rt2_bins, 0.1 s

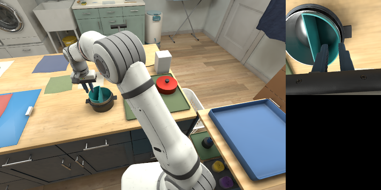R 542 387 124, 0 0 -100, -5 100 0, 18. Camera 2 143 645, 67 -7 -74, -10 -100 0

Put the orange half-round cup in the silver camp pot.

0 132 112 132 128 128 117 200
